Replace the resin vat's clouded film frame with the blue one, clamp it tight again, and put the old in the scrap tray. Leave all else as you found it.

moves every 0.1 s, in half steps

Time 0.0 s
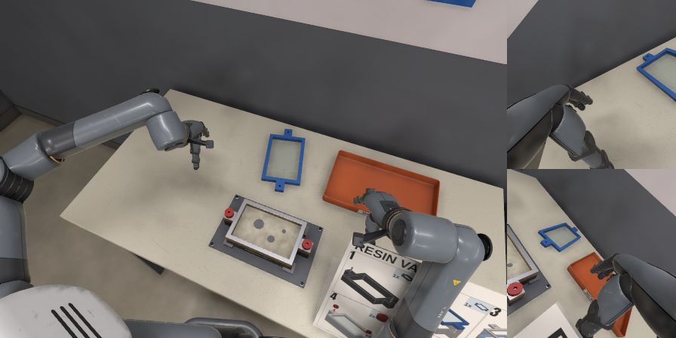C556 R560660315500600500507500600096t517487622i529606624m506607625r482607621e558683242 L454666378499600501493501400096t517513622i529394623m506393625r482393621e368617321

hold
R500496500 L500496500
R500486500e500486500 L500486500e500486500
R500472500e499472498 L500472500e500472500
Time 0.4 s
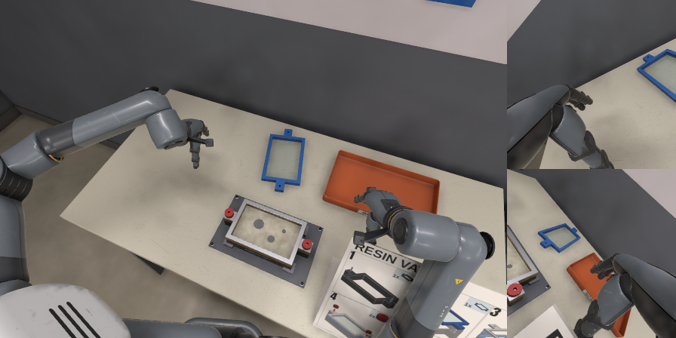C556 R560658315500600500507500600096t517487622i529606624m506607625r482607621e558682242 L454664378499600501493501400096t517513622i529394623m506393625r482393621e368615321

R499460498e500460500 L499460498e500460500
R499452498e504454505 L499452498e500456500
R500448500e505452506 L500448500e500454500
R500454500e501456502 L500454500e500456500
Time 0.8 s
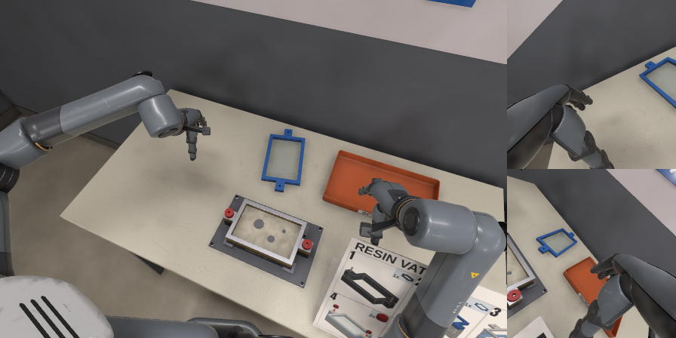C556 R560647315500600500507500600096t517487622i529606624m506607625r482607621e559673243 L454653378499600501493501400096t517513622i529394623m506393625r482393621e368606320

R500456500e500458500 L500456500e500458500
R500458500e500458500 L500458500e500458500
R500458500e500458500 L500458500e500458500
R499462498e499460498 L499462498e500460500
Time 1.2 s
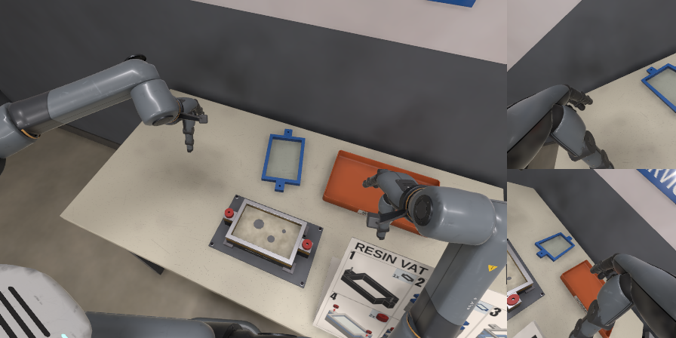C556 R560638315500600500507500600096t517487622i529606624m506607625r482607621e559663243 L454644378499600501493501400096t517513622i529394623m506393625r482393621e368597320

R500460500e500460500 L500460500e500460500
R500460500e500460500 L500460500e500460500
R500460500e500460500 L500460500e500460500
R500462500e499460498 L500462500e500460500
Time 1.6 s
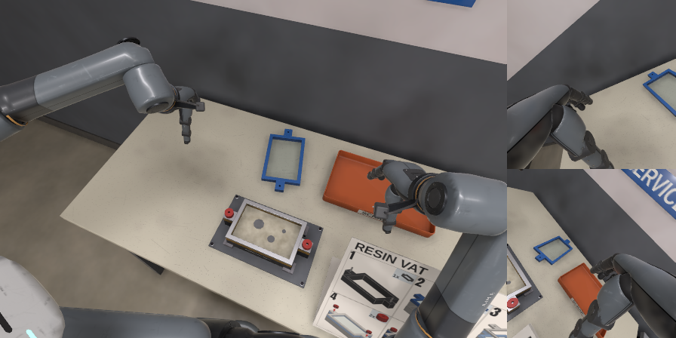C556 R560629315500600500507500600096t517487622i529606624m506607625r482607621e559654243 L454635378499600501493501400096t517513622i529394623m506393625r482393621e368588320

R500464500e496462495 L500466500e500462500
R499476498e492470493 L499476498e498468501
R499490498 L499488498
hold
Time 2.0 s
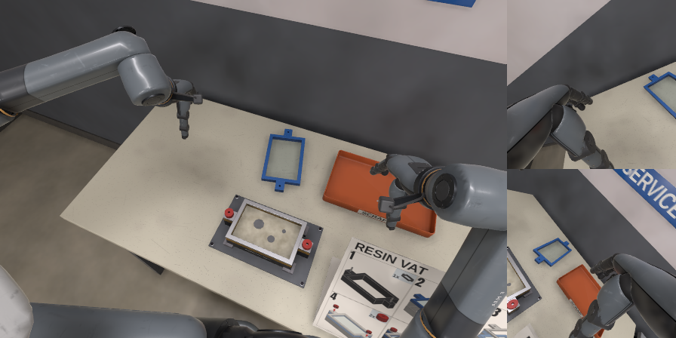C556 R560625315500600500507500600096t517487622i529606624m506607625r482607621e558649242 L454631378499600501493501400096t517513622i529394623m506393625r482393621e368582321

hold
hold
hold
hold
Lr500501500
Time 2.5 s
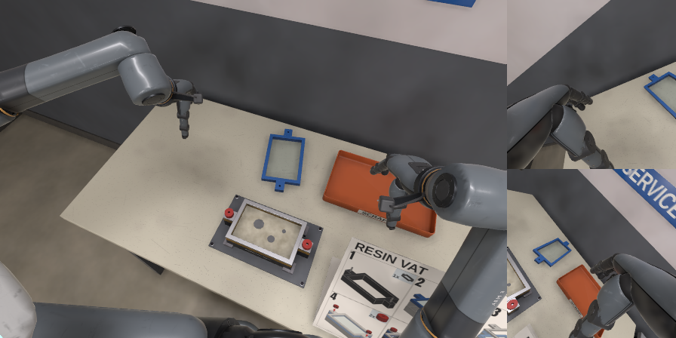C556 R560625315500600500507500600096t517487622i529606623m506607625r482607621e558649242 L454631378499600501493501400096t517513622i529394623m506393625r482393621e368582321

Lr502518501
Lr504547491
Lr505562462
Lr503545447
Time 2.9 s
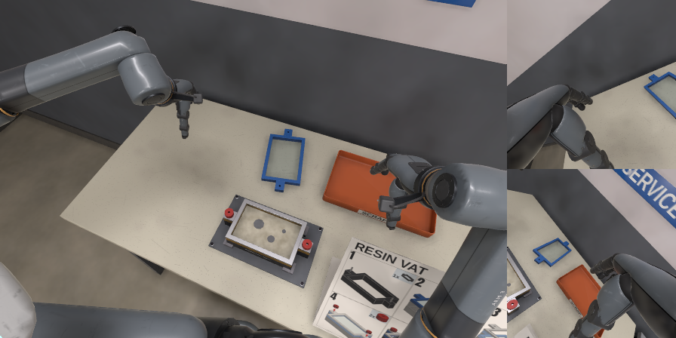C556 R560625315500600500507500600096t517487622i529606624m506607625r482607621e558649242 L454631378499600501493501400096t517513622i529394623m506393625r486442609e368582321

R500498500
hold
Lr500500495
hold
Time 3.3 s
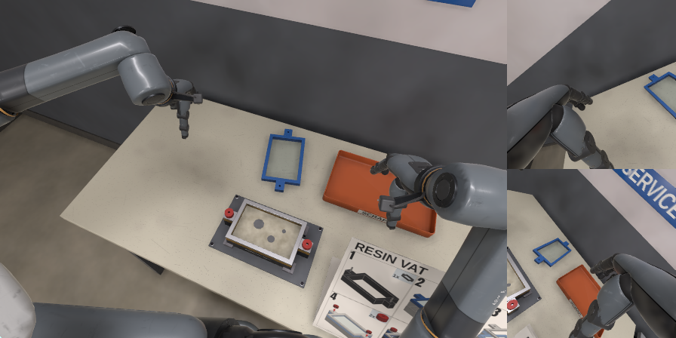C556 R560625315500600500507500600096t517487622i529606623m506607625r482607621e558649242 L454631378499600501493501400096t517513622i529394623m506393625r487460568e368582321

Rr500499500
Rr502482501 L500500500r500500499
Rr504452490
Rr505438462
Rr503457451
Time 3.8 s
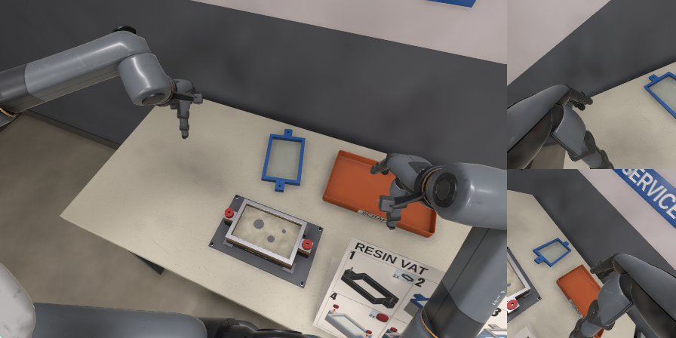C556 R560625315500600500507500600096t517487622i529606623m506607625r486557609e558649242 L454631378499600501493501400096t517513622i529394623m506393625r487460567e368582321

Rr501483463
Rr500497481
Rr500500492
Rr500500495
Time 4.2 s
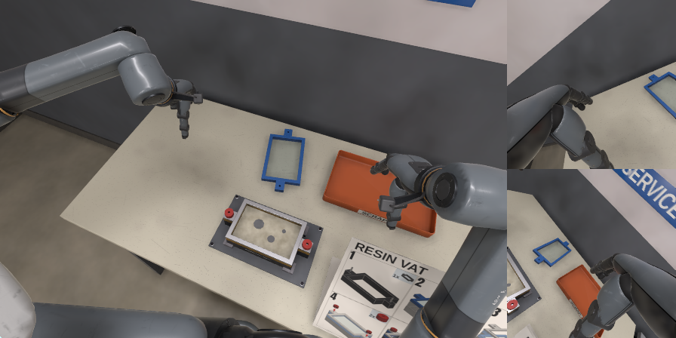C556 R560625315500600500507500600096t517487622i529606623m506607625r487540569e558649242 L454631378499600501493501400096t517513622i529394623m506393625r487460567e368582321

B500500492
B500500476
R502500499 B500500457
R505502496 L506498498 B500500443
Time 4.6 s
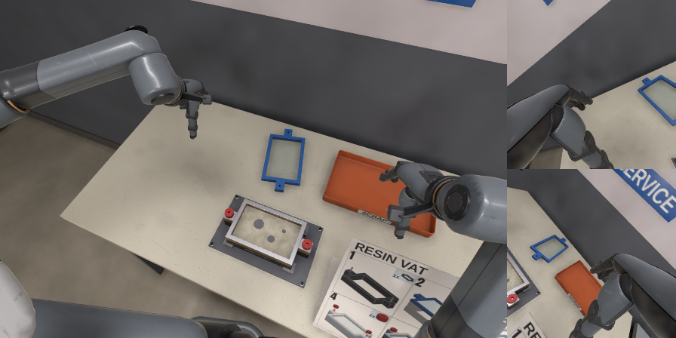C556 R565625308500600500513500599096t517487622i529606623m506607625r487540567e559648235 L463631377500600501487501401096t517513622i529394623m506393625r487460567e374582325

R506502495 L509498498 B500500435
B500500433
B500500437
B500500447
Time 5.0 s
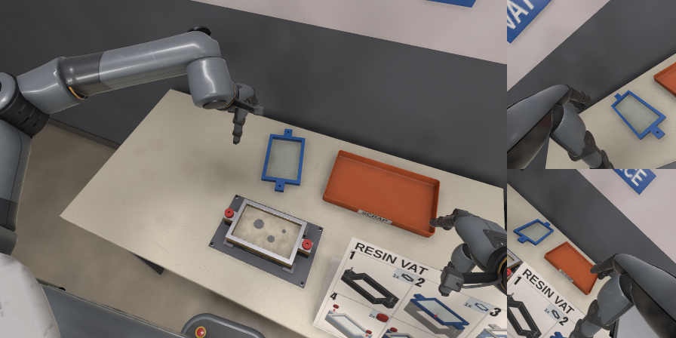C556 R579625282500600500532500595096t517487622i529606623m506607625r487540567e558649213 L493631371499600501468501405096t517513622i529394623m506393625r487460567e395582338

B500500461
B500500478
R498498503 L496500502
R497498505 L493500503
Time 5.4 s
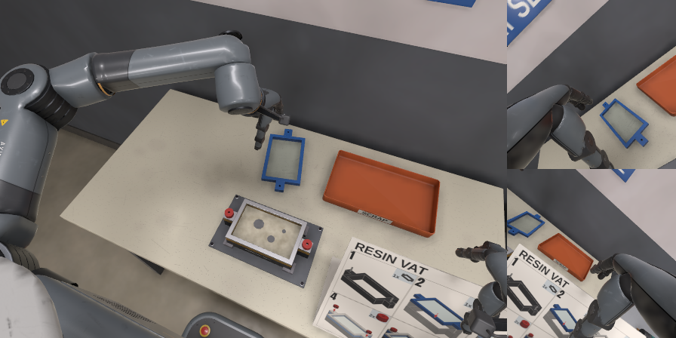C556 R583625272500600500539500592096t517487622i529606623m506607625r487540567e556649204 L504631367499600501460501408096t517513622i529394623m506393625r487460567e403582341

hold
hold
L501500498
hold
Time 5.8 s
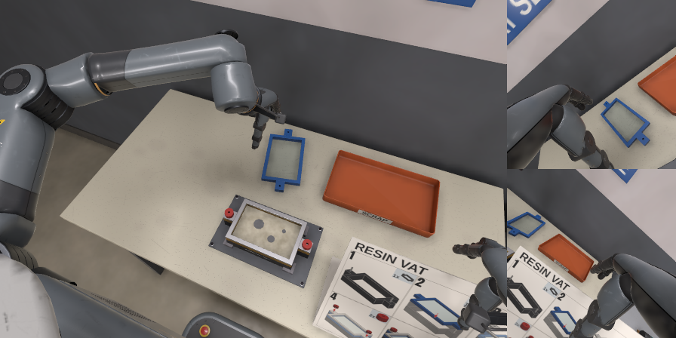C556 R582625273500600500539500592096t517487622i529606623m506607625r487540567e557649205 L502631367500600501461501408096t517513622i529394623m506393625r487460567e402582341

hold
L500500500
hold
hold
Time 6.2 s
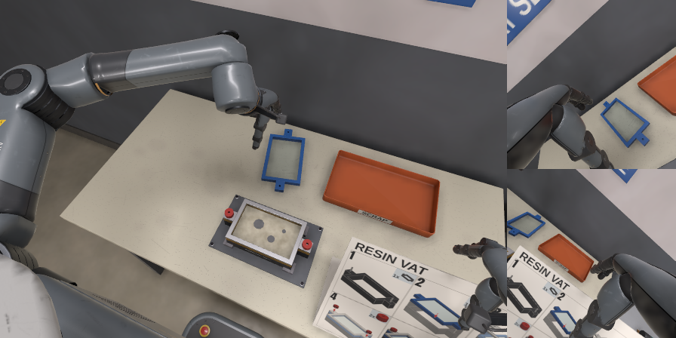C556 R582625273500600500539500592096t517487622i529606623m506607625r487540567e557649205 L503631367499600501461501408096t517513622i529394623m506393625r487460567e403582341

E507500
E529502
E560504
E585505
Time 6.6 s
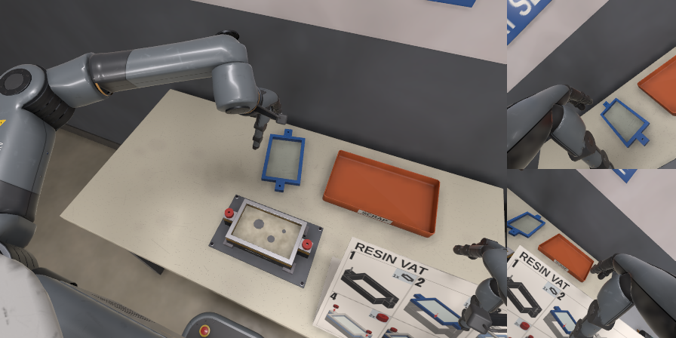C556 R582625273500600500539500592096t517487622i529606623m506607625r487540567e557649205 L503631367499600501461501408096t517513622i529394623m506393625r487460567e403582341

E592505
E578504
hold
hold
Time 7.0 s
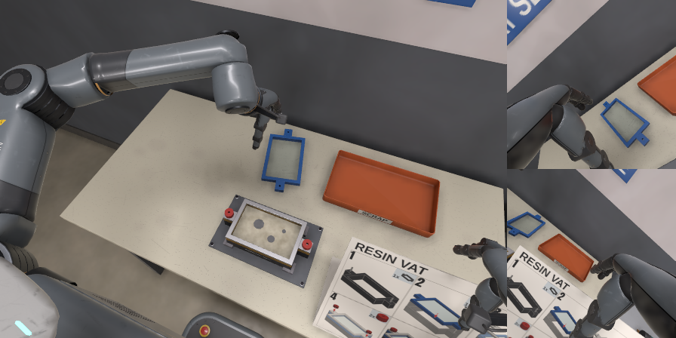C556 R582625273500600500539500592096t517487622i529606623m506607625r487540567e557649205 L503631367499600501461501408096t517513622i529394623m506393625r487460567e403582341

hold
hold
hold
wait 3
L501502497499500498500
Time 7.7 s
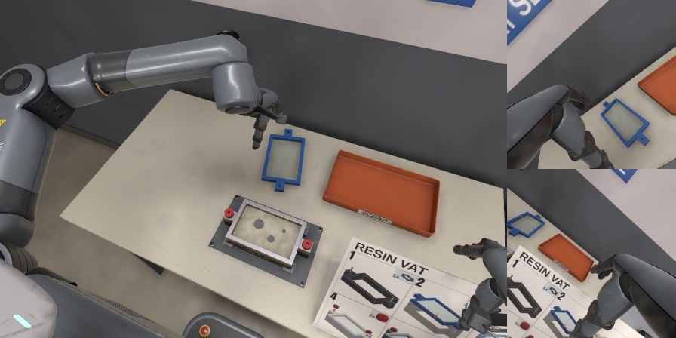C556 R582625273500600500539500592096t517487622i529606623m506607625r487540567e557649205 L503631367499600501461501408096t517513622i529394623m506393625r487460567e403582341

L504504491496502498500
L509508483492506493500
L516510475490508490500e496502500
L521512468486510487500e496502500
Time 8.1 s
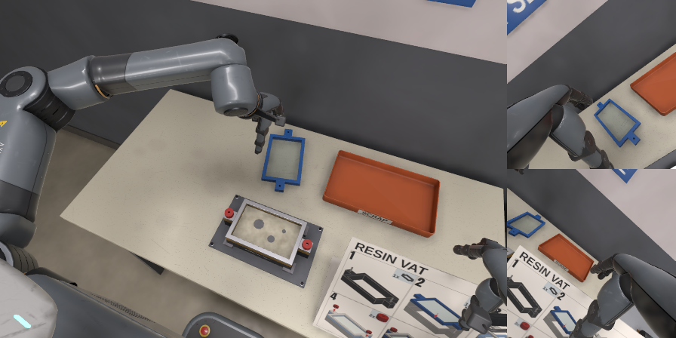C556 R582625273500600500539500592096t517487622i529606623m506607625r487540567e557649205 L505633364504600496457498410096t517513622i529394623m506393625r487460567e402583341

L525512458481510483500e494508501
L527512450477512479500e489512501
L530508444475512475500e485516502
L533504440470512471500e485518502
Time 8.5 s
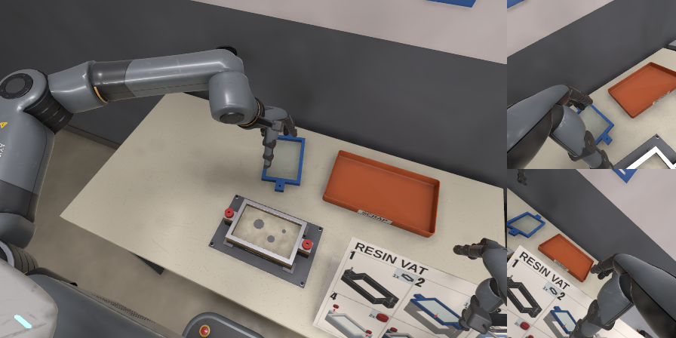C556 R582625273500600500539500592096t517487622i529606623m506607625r487540567e557649205 L512635353518596479449491415096t517513622i529394623m506393625r487460567e400585342

L534496435465510467500e485520502
L534488435463508463500e482520501
L534476435459504461500e482524501
L532466438456500458500e479526500
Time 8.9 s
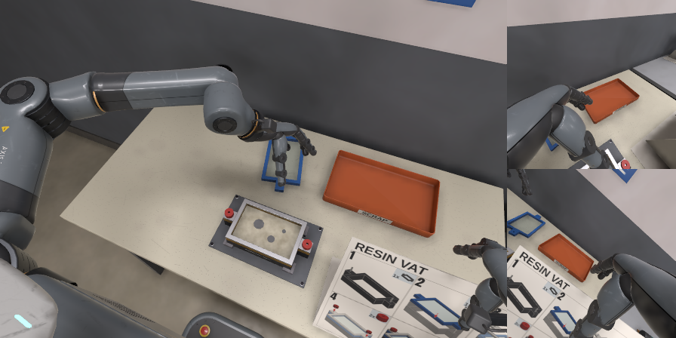C556 R582625273500600500539500592096t517487622i529606623m506607625r487540567e557649205 L520632338539580454441484421096t517513622i529394623m506393625r487460567e397589342

L530454448453496453500e477528499
L528444464450490452500e478526498
L521434481446484450500e473526497
L514432504446476450500e471532498
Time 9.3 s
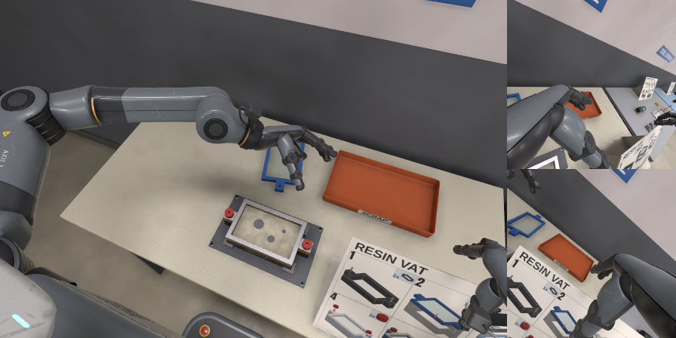C556 R582625273500600500539500592096t517487622i529606623m506607625r487540567e557649205 L527618329565540435439477424096t517513622i529394623m506393625r487460567e392594341

L508436530443466452500e472530495
L498442554442458455500
L488454580437450458500e478534494
L482470598430446462500e485540494
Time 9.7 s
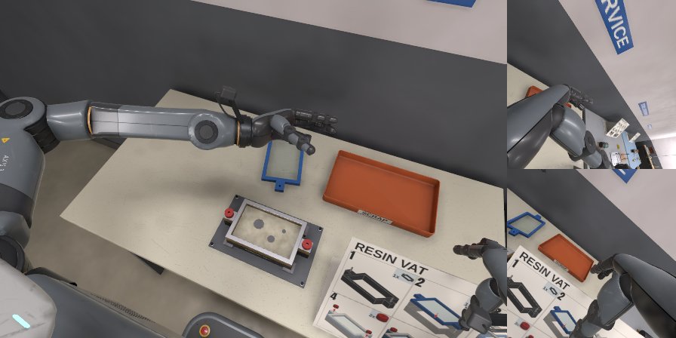C556 R582625273500600500539500592096t517487622i529606623m506607625r487540567e556648205 L527604340587489453452463420096t517513622i529394623m506393625r487460567e387600340

L487494604424446472500e496536498
L498516593419450479500e517530502
L508538578416454486500e530528504
L515554563420458492500e540522505
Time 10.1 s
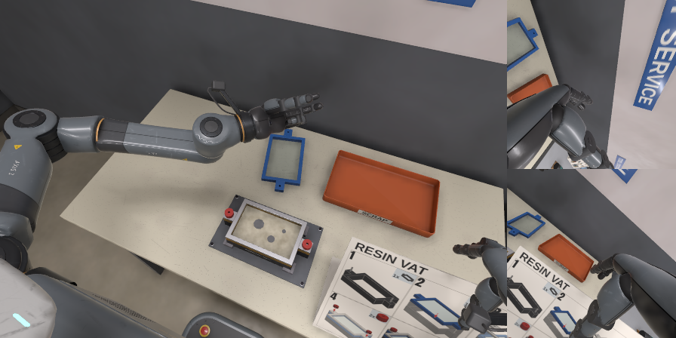C556 R582625273500600500539500592096t517487622i529606623m506607625r487540567e557648205 L526605362592460503470427439096t517513622i529394623m506393625r487460567e389606340

L518566547427460500500e544520505
L514570533440462511500e549512505
L506574519452464525500e550506504
L496576509459468537500e546496504
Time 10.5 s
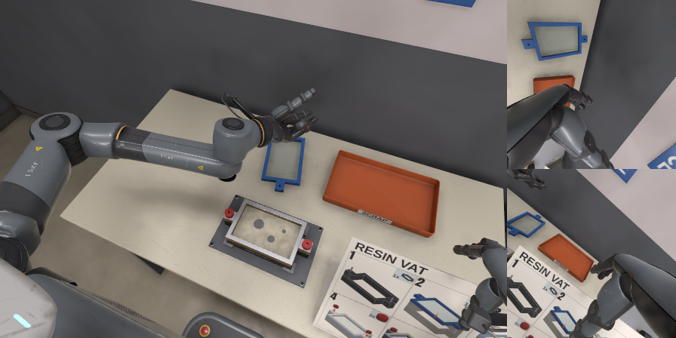C556 R582625273500600500539500592096t517487622i529606623m506607625r487540567e557648205 L528621372587477544489405472096t517513622i529394623m506393625r487460567e399610341

L480580505463472544500e539490503
L457584506461474549500e524488502
L433582508460474548500
L414580507459472549500
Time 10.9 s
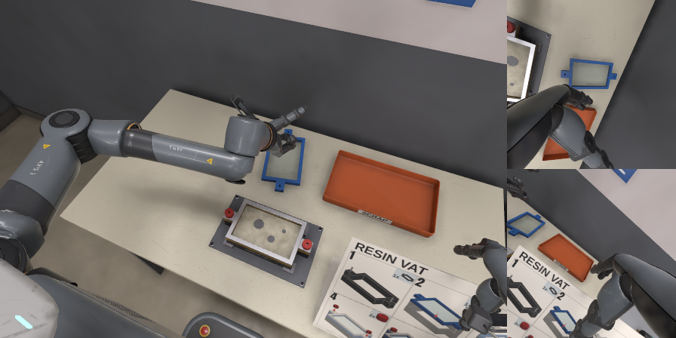C556 R582625273500600500539500592096t517487622i529606623m506607625r487540567e557648205 L519641374577521561525403501096t517513622i529394623m506393625r487460567e403607342

L402572502459474549500
L401560492458478547500
L403550479458482544500e492478502
L406540468458484544500e489476501
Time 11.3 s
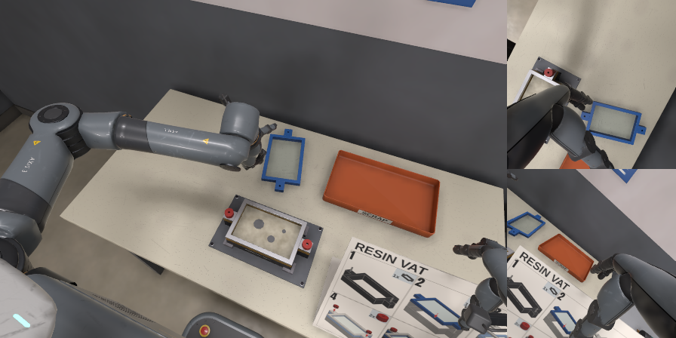C556 R582625273500600500539500592096t517487622i529606623m506607625r487540567e557649205 L497656371552562558552422535096t517513622i529394623m506393625r487460567e401603342

L412526462461488541500e494482501
L421516458462492538500e491482500
L427508456462494535500e496484500
L433500455463496532500e496486500
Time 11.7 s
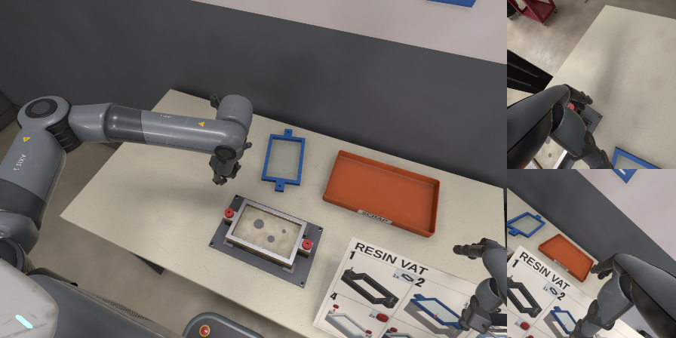C556 R582625273500600500539500592096t517487622i529606623m506607625r487540567e557649205 L478661361528588539567453557096t517513622i529394623m506393625r487460567e398600342

L440492456467500528500e491486500
L447488459468500525500e491490500
L454486464471502521500e496490500
L462486469473502518500
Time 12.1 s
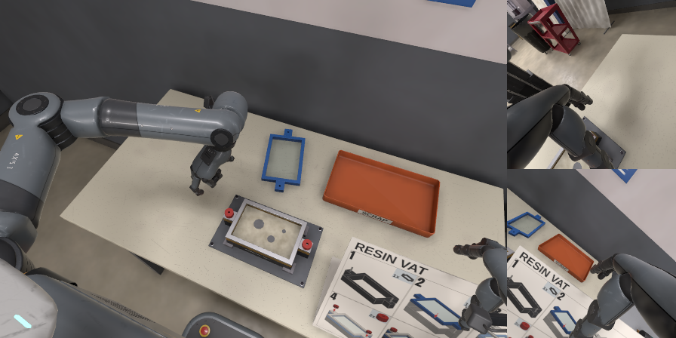C556 R582625273500600500539500592096t517487622i529606623m506607625r487540567e557649205 L466659351511598517574480565096t517513622i529394623m506393625r487460567e396597342

L465484471477502516500
L473484476482502513500
L478488482485502511500
L485490486489502509500
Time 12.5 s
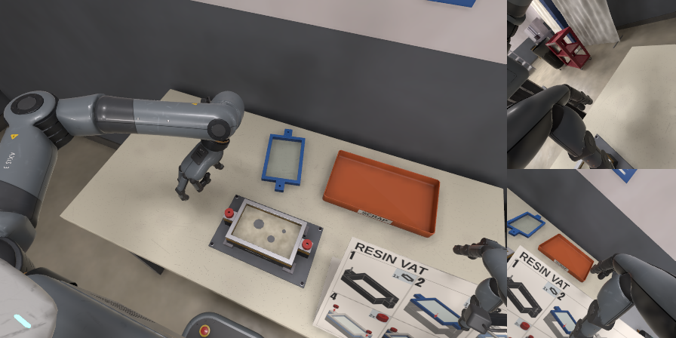C556 R582625273500600500539500592096t517487622i529606623m506607625r487540567e557649205 L459656345502600502576497565096t517513622i529394623m506393625r487460567e395596342

L491494492493502504500
L495496496497500502500
hold
L500500500
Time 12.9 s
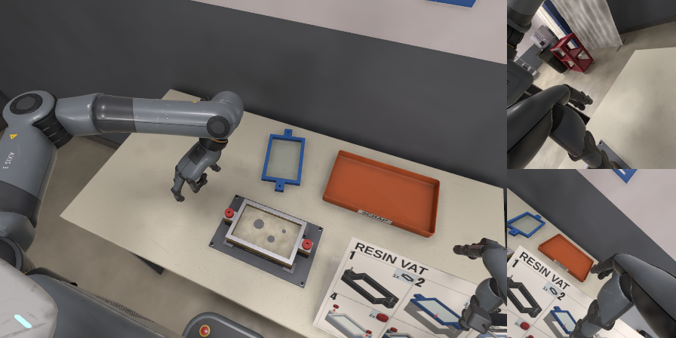C556 R582625273500600500539500592096t517487622i529606623m506607625r487540567e557649205 L458655344500600499576501565096t517513622i529394623m506393625r487460567e395596342

hold
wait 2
R498500504500498500500
R493500511499492498500
R486498520499486498500
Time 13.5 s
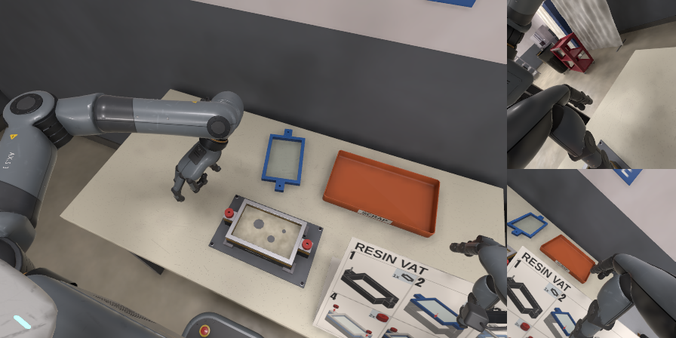C556 R581625274501600499535500594096t517487622i529606623m506607625r487540567e557648205 L458655344500600499576501565096t517513622i529394623m506393625r487460567e395596342

R479498528499480498500
R472498536500472496500
R467498544500466496500
R459498549499460494500
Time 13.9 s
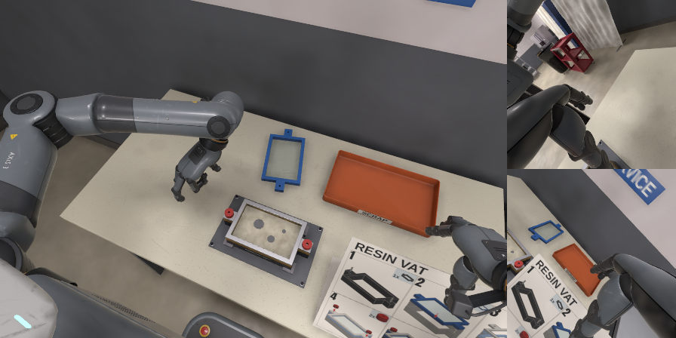C556 R575625282504600499514500599096t517487622i529606623m506607625r487540567e559647210 L458655344500600499576501565096t517513622i529394623m506393625r487460567e395596342

R452496553499454494500
R445496557498450492500e515490547
R437496559500446491500
R430496558500440491500
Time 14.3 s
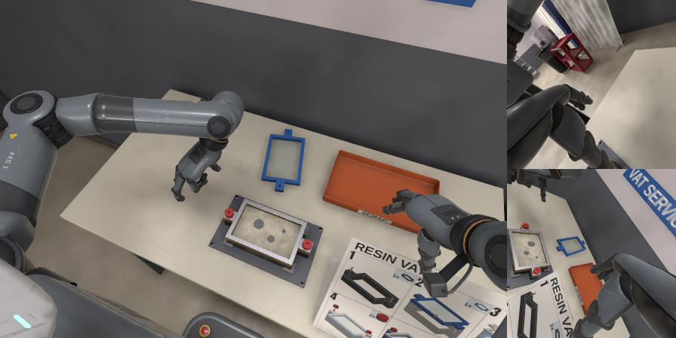C556 R562624295511599500475502597096t517487622i529606623m506607625r487540567e563645219 L458655344500600499576501565096t517513622i529394623m506393625r487460567e395596342

R424496557499436489500
R422496553499434487500e518474552
R417498549499432487500e519468549
R414500542498430488500e516466553
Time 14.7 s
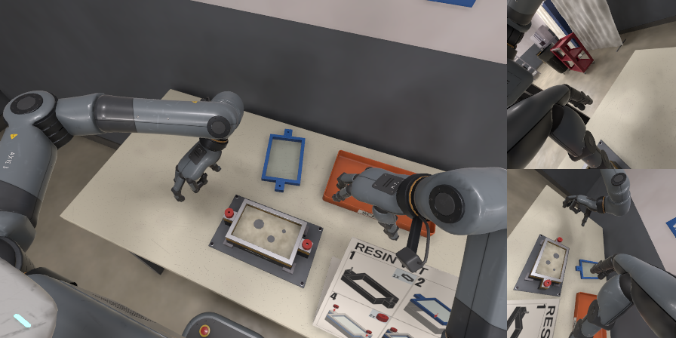C556 R545624306520598506431509572096t517487622i529606623m506607625r487540567e567639231 L458655344500600499576501565096t517513622i529394623m506393625r487460567e395596342

R413502538498428488500e513464555
R415506532496428489500e512460553
R417510524496428489500e511456551
R423514518494428490500e510454550
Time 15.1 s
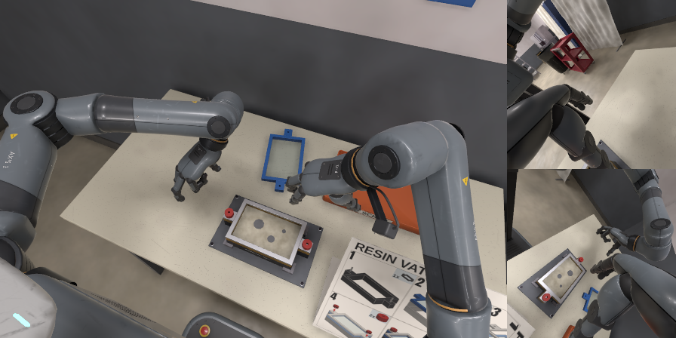C556 R528625312524596515405519526096t517487622i529606623m506607625r487540567e569630243 L458655344500600499576501565096t517513622i529394623m506393625r487460567e395596342

R427518514492428491500e507450549
R435520507491434492500e506446543
R444522502489436493500e506442538
R453526499488440495500e502442536
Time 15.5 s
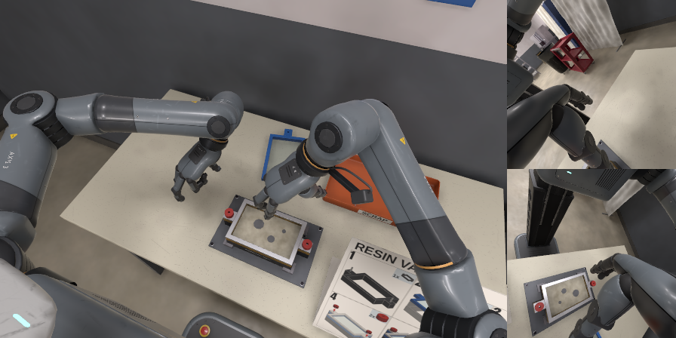C556 R514630314522596519407526475096t517487622i529606623m506607625r487540567e570618253 L458655344500600499576501565096t517513622i529394623m506393625r487460567e395596342

R463528496486446496500e500442532
R474528494485450497500e500440528
R483528494484454500500e498440524
R493526492484462500500e498438517
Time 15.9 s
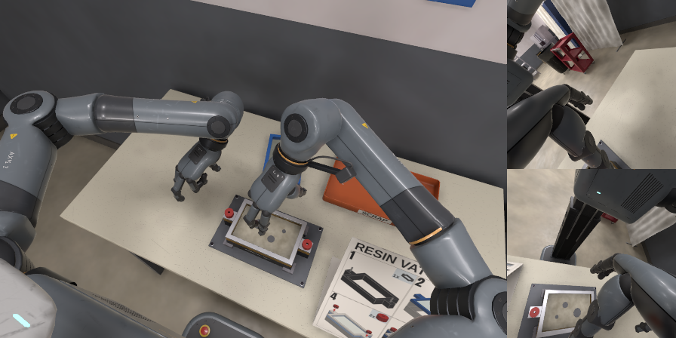C556 R509636313518597514423523441096t517487622i529606623m506607625r487540567e570605259 L458655344500600499576501565096t517513622i529394623m506393625r487460567e395596342

R502526492485468502500e499440514 Le503496501
R510524494484472504500
R515520494484476504500e495444507 Le501496502
R520520495486482503500e493426504
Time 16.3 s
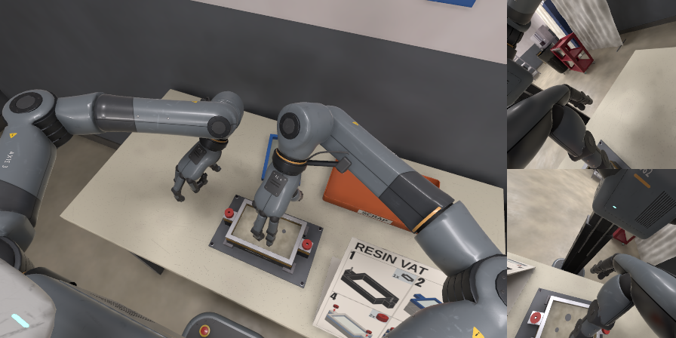C556 R512641311513599506436513424096t517487622i529606623m506607625r487540567e569594262 L458655344500600499576501565096t517513622i529394623m506393625r487460567e395596342

R529514498490486506500e494432497
R530512497491488508500e496454493
R534508499494492506500e494456494
R534508499494496506500e495458491
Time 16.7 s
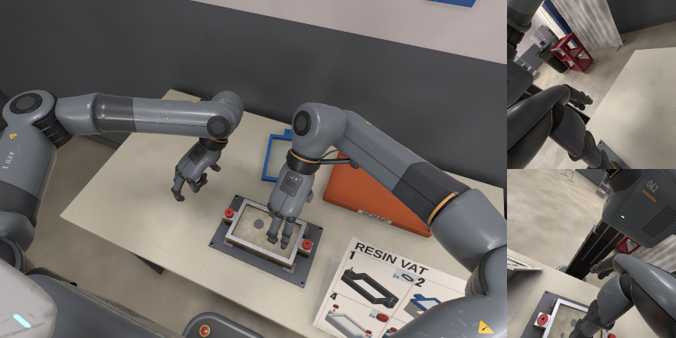C556 R518644311508600501442505419096t517487622i529606623m506607625r487540567e568581261 L458655344500600499576501565096t517513622i529394623m506393625r487460567e395596342

R534504499496498505500e493460492
R535502501498498505500e494464490
R532500500498500505500e496470489
R530498499498500505500e495472491
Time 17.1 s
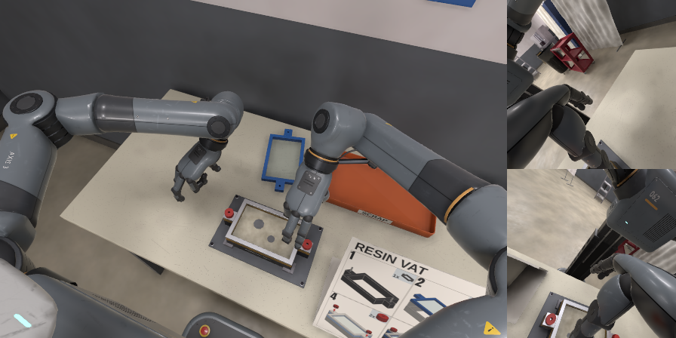C556 R525644311504600499442501418096t517487622i529606623m506607625r487540567e567574259 L458655344500600499576501565096t517513622i529394623m506393625r487460567e395596342

R528498500500500504500e495474491
R526498501502502503500e497480490
R522496502502502503500e497482490
R516496500e498486492
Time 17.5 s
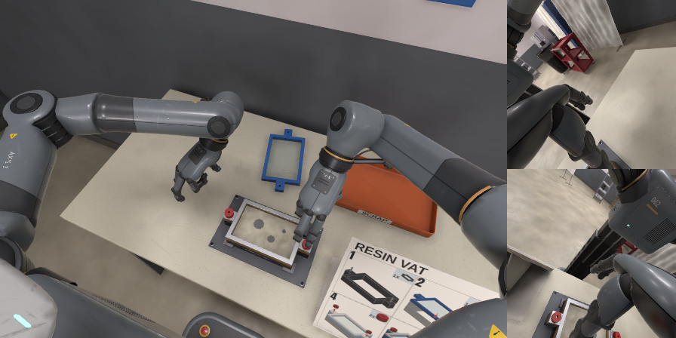C556 R530643311501600500441500419096t517487622i529606623m506607625r487540567e566569257 L458655344500600499576501565096t517513622i529394623m506393625r487460567e395596342

R512498500501502502500e498492497
R507500501e499496498
hold
hold
Rt500501500m500499500 L503500498t500499500m500501500
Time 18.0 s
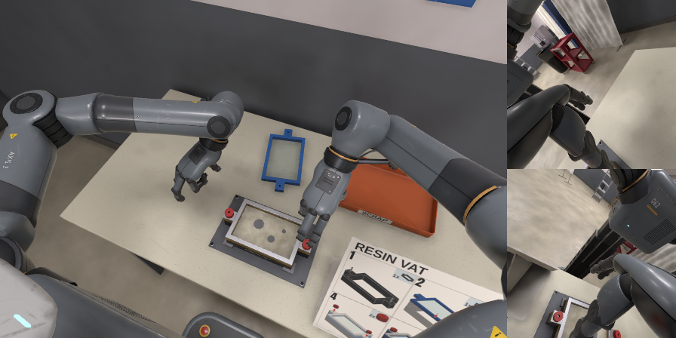C556 R532643311500600500441500419096t517487622i529606623m506607625r487540567e566568256 L458655344500600499576501565096t517513622i529394623m506393625r487460567e395596342

R498502501t500506502i499494501m500494500 L525502488500498500500t500494502i499506501m500506500e526478501
R497512502t500511502i499489501m500488500 L550508479500496500500t500489502i499511501m500512500e552464503
R499548503t500514501i499489501m500488500 L566530474500494500500t500486501i499511501m500512500e572468501
R500586504500498500500t500511500i499488500m500488500 L568556473500492500500t500489500i499512500m500512500e572490498
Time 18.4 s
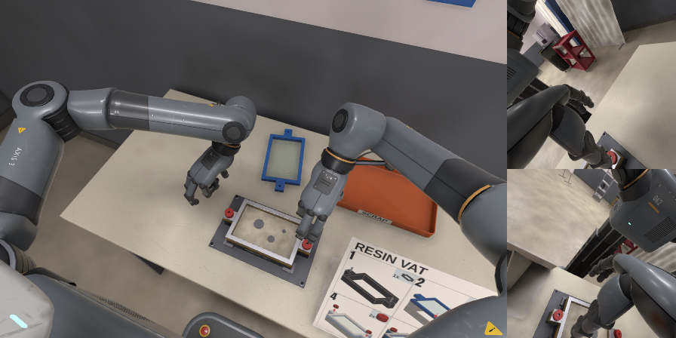C556 R531648312500600500441500419081t517498624i528595625m506596625r487540567e566569258 L467658340500600499575501567081t517502624i528405625m506404625r487460567e405590342

R500610504t500509499i499488500m500488500 L550570483t500491499i499512500m500512500e556522498
R499612503t500511500i499489500m500488500 L527572494499498498500t500489500i499511500m500512500e534536499
R498604501t500503500i500495500m500493500 L510568497499498498500t500497500i499505500e519534501
R499588498t500513500i500496500m500496500r500500499 L502558496t500487500i500504500r500499499e512528498
